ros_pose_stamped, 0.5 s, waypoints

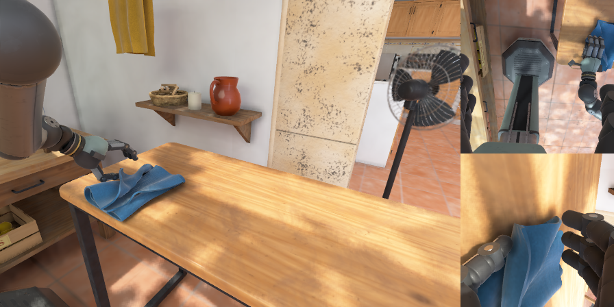R 431 -311 820, 76 -8 -65, 64 -5 76, 50, tips 0 -35 145, 23 33 147, 0 33 147, -23 33 146. L 482 -64 1307, 0 0 -100, 0 -100 0, 126, tips 0 76 145, 23 -74 147, 0 -74 147, -23 -74 147. Camera 18 -933 1154, 79 47 -39, 52 -86 2
right_pose: {position: {x: 0.4309, y: -0.3106, z: 0.8200}, orientation: {x: 0.670, y: 0.611, z: 0.279, w: 0.315}}
right_gripper: {position: 0.0499}
right_thumb: {thumb_x: 0.0000, thumb_y: -0.0349, thumb_z: 0.1447}
right_index: {index_x: 0.0230, index_y: 0.0328, index_z: 0.1466}
right_middle: {middle_x: 0.0000, middle_y: 0.0328, middle_z: 0.1465}
right_ring: {ring_x: -0.0230, ring_y: 0.0333, ring_z: 0.1463}
left_pose: {position: {x: 0.4820, y: -0.0636, z: 1.3066}, orientation: {x: -1.000, y: 0.001, z: 0.001, w: 0.001}}
left_gripper: {position: 0.1261}
left_thumb: {thumb_x: 0.0000, thumb_y: 0.0757, thumb_z: 0.1449}
left_index: {index_x: 0.0230, index_y: -0.0740, index_z: 0.1466}
left_middle: {middle_x: 0.0000, middle_y: -0.0740, middle_z: 0.1466}
left_ring: {ring_x: -0.0230, ring_y: -0.0740, ring_z: 0.1465}

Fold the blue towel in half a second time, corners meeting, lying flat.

right_pose: {position: {x: 0.4359, y: -0.3098, z: 0.8269}, orientation: {x: 0.670, y: 0.611, z: 0.279, w: 0.315}}
right_gripper: {position: 0.0500}
right_thumb: {thumb_x: 0.0000, thumb_y: -0.0349, thumb_z: 0.1446}
right_index: {index_x: 0.0230, index_y: 0.0327, index_z: 0.1468}
right_middle: {middle_x: 0.0000, middle_y: 0.0331, middle_z: 0.1466}
right_ring: {ring_x: -0.0230, ring_y: 0.0334, ring_z: 0.1463}
left_pose: {position: {x: 0.4819, y: -0.0638, z: 1.3068}, orientation: {x: -1.000, y: 0.001, z: 0.001, w: 0.001}}
